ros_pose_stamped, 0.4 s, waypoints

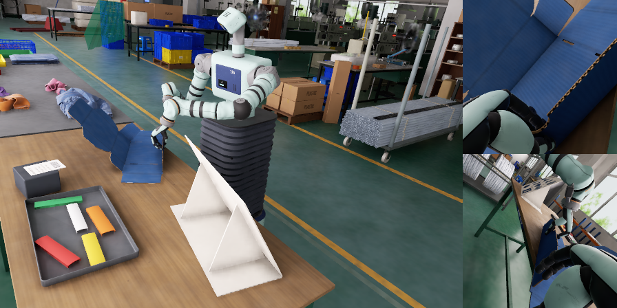R 368 -140 858, 11 23 -97, 68 69 24, 54, tips 12 7 105, 18 72 105, 3 74 105. L 557 59 841, -20 16 -97, -77 58 25, 0, tips 13 -30 104, 17 -39 103, 3 -40 104. Base. Camera 1388 1231 1462, -68 -61 -40, -70 71 10
right_pose: {position: {x: 0.3675, y: -0.1400, z: 0.8585}, orientation: {x: 0.371, y: 0.919, z: 0.129, w: 0.007}}
right_gripper: {position: 0.0535}
right_thumb: {thumb_x: 0.0124, thumb_y: 0.0072, thumb_z: 0.1047}
right_index: {index_x: 0.0180, index_y: 0.0725, index_z: 0.1054}
right_middle: {middle_x: 0.0032, middle_y: 0.0741, middle_z: 0.1054}
left_pose: {position: {x: 0.5573, y: 0.0591, z: 0.8414}, orientation: {x: 0.443, y: -0.887, z: -0.116, w: 0.055}}
left_gripper: {position: 0.0000}
left_thumb: {thumb_x: 0.0127, thumb_y: -0.0300, thumb_z: 0.1036}
left_index: {index_x: 0.0173, index_y: -0.0390, index_z: 0.1032}
left_middle: {middle_x: 0.0026, middle_y: -0.0399, middle_z: 0.1036}
base: {forward: 0.0000, left: 0.0000, turn_left: 0.000}

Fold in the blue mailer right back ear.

right_pose: {position: {x: 0.4218, y: -0.1451, z: 0.8916}, orientation: {x: 0.318, y: 0.932, z: 0.152, w: -0.086}}
right_gripper: {position: 0.0379}
right_thumb: {thumb_x: 0.0126, thumb_y: 0.0155, thumb_z: 0.1046}
right_index: {index_x: 0.0181, index_y: 0.0647, index_z: 0.1054}
right_middle: {middle_x: 0.0034, middle_y: 0.0667, middle_z: 0.1055}
left_pose: {position: {x: 0.5566, y: 0.0610, z: 0.8330}, orientation: {x: 0.444, y: -0.886, z: -0.122, w: 0.060}}
left_thumb: {thumb_x: 0.0177, thumb_y: -0.0654, thumb_z: 0.0825}
left_index: {index_x: 0.0153, index_y: -0.0196, index_z: 0.0905}
left_middle: {middle_x: 0.0048, middle_y: -0.0299, middle_z: 0.0980}
base: {forward: 0.0005, left: -0.0007, turn_left: 0.001}
